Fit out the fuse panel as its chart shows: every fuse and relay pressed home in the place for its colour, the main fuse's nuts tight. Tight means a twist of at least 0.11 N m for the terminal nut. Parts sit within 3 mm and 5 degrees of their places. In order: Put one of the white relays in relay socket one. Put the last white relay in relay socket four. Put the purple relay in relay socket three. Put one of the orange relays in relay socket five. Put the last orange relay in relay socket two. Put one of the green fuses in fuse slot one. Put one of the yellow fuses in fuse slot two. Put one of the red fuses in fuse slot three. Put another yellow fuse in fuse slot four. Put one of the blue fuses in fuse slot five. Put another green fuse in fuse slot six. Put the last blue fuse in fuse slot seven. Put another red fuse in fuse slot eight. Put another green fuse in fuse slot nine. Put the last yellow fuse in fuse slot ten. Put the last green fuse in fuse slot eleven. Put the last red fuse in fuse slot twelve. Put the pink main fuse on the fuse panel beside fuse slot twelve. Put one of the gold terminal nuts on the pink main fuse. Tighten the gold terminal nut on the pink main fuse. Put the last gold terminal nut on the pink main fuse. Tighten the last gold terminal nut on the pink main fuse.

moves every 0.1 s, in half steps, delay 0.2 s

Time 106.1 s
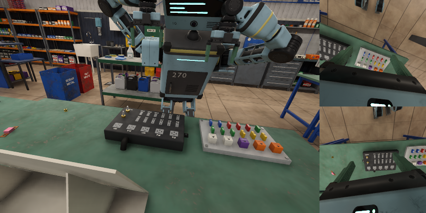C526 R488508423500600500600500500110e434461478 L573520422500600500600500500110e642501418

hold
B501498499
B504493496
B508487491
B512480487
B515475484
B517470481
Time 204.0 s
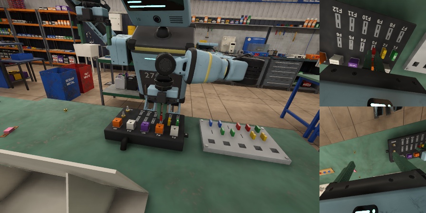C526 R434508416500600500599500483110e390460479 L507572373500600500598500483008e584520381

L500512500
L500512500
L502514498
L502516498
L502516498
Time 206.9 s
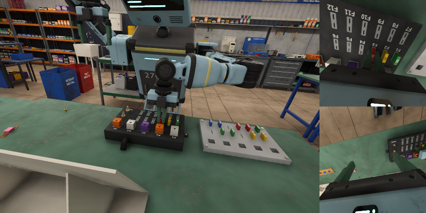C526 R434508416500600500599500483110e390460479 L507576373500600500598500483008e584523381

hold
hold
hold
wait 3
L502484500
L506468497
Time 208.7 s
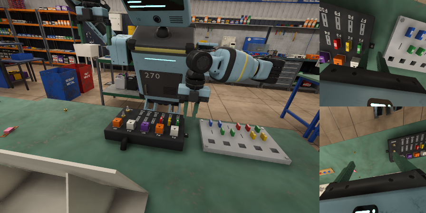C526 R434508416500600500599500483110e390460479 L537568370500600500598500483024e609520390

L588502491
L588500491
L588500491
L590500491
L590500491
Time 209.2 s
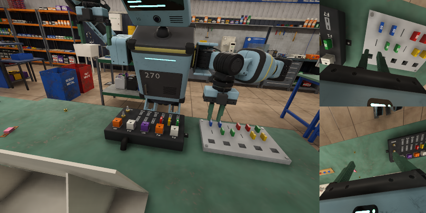C526 R434508416500600500599500483110e390460479 L561568368500600500598500482024e627521403

L588500491
L588500491
L590500491
L590502491
L582506492
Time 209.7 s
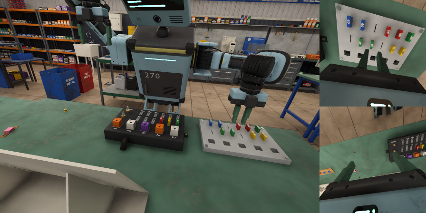C526 R434508416500600500599500483110e390460479 L585568365500600500598500482024e639522417

L558522495
L532538496
L512540498
L504530497
L500516500
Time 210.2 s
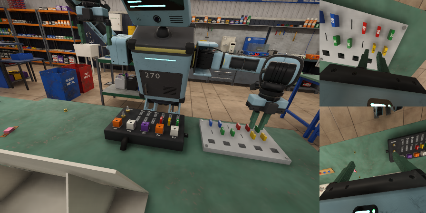C526 R434508416500600500599500483110e390460479 L601574364500600500598500482024e645523426

hold
L500500500
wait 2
L500506500500500500497
L502514500e502494502
L502524502
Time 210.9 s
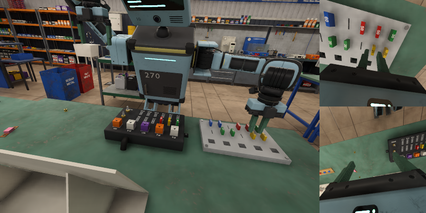C526 R434508416500600500599500483110e390460479 L601577364501600500598499483024e645524427

L502528500
L500526502
L500518500
hold
L500502500
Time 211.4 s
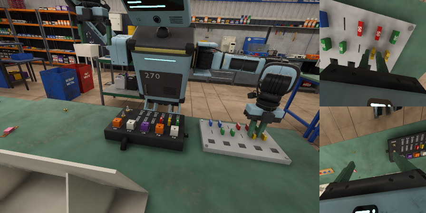C526 R434508416500600500599500483110e390460479 L602583364501600500598499483021e645524427

hold
hold
L500500500500500500479
hold
hold
hold
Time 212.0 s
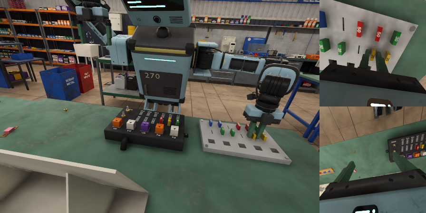C526 R434508416500600500599500483110e390460479 L602584364501600500598499483013e645524427

hold
hold
L500488500
L500472500
L500456500
L498444500
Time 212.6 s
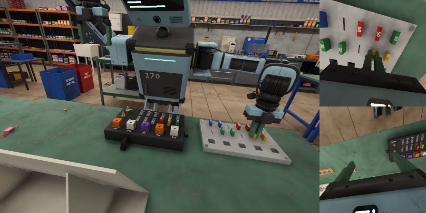C526 R434508416500600500599500483110e390461479 L602582364501600500598499483008e645524427

L488434502
L470434504
L444454505500500500500
L420478507
L412494507
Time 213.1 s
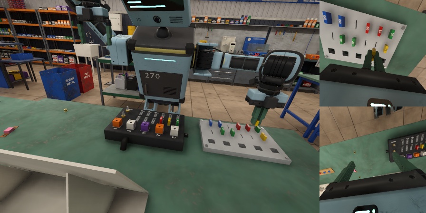C526 R434508416500600500599500483110e390460479 L597566364500600500598500483008e644521425

L412498507e468492451
L412500509
L412500509
L412502511
L412500511
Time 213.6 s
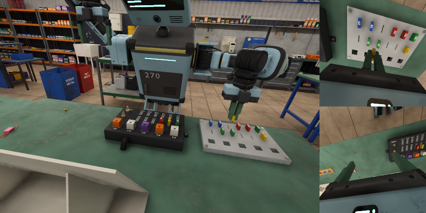C526 R434508416500600500599500483110e390460479 L574565367501600500598499483008e636520413

L412502511e450492451
L414502510
L414502508
L416502506
L414500507
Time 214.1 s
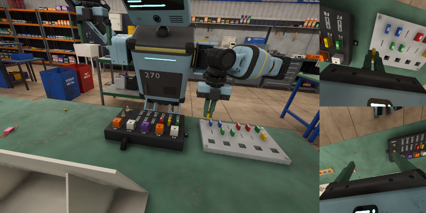C526 R434508416500600500599500483110e390460479 L550565369501600500598499483008e623519399

L414498508e431492460
L412498509
L410498507
L412498507
L412500509
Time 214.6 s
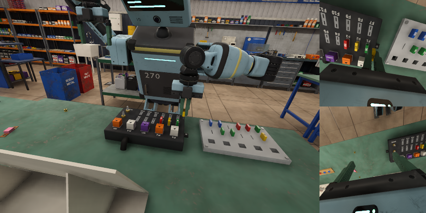C526 R434508416500600500599500483110e390460479 L527565372501600500598499483008e604518387

L412502509
L416504508e424494486
L430510507
L450516506
L476524505
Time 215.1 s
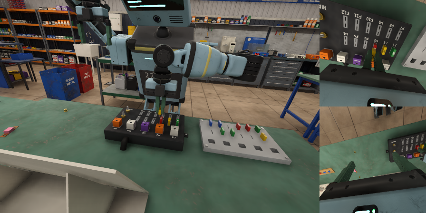C526 R434508416500600500599500483110e390460479 L504565374501600500598499483008e582517381

L494522501
L500516500
hold
L500500500
hold
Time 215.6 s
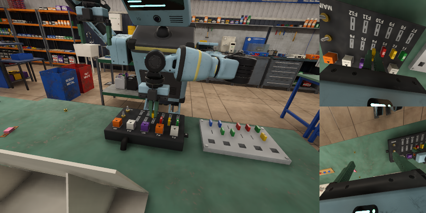C526 R434508416500600500599500483110e390460479 L499570374500600500598500483008e576519380

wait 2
L500504502
L499508506
L499510506
L500510502
L502512500
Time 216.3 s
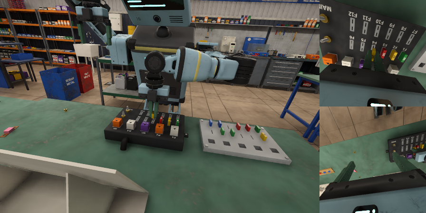C526 R434508416500600500599500483110e390460479 L499571375500600500598500483008e576520380

L502512500
L500510500
L498510500
L498512500
L500514500
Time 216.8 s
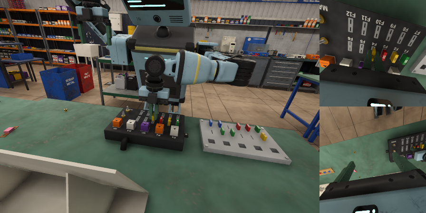C526 R434508416500600500599500483110e390460479 L499574375500600500598500483008e576521380

L500516502
L500516502
L500518502
L500522502
L500522502
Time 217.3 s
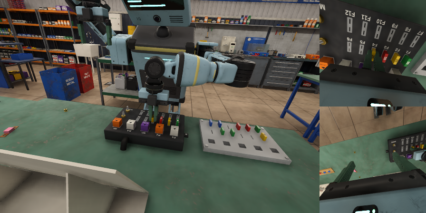C526 R434508416500600500599500483110e390460479 L499576375500600499598500483008e576522380

L500522502
L500528502
L500532502
L500500500
hold
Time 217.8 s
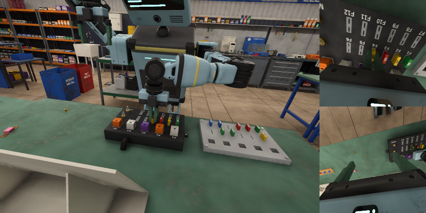C526 R434508416500600500599500483110e390460479 L499577375500600499598500483008e576523380

hold
hold
hold
hold
L500498502
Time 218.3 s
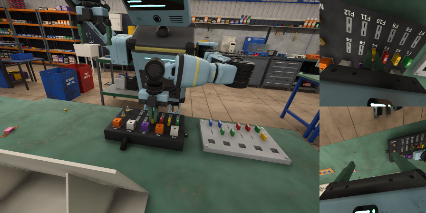C526 R434508416500600500599500483110e390460479 L499577375500600500598500483008e576523380

L500496502
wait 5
L500500500
hold
hold
hold
L500500502500500500515
L500500500500500500513
hold
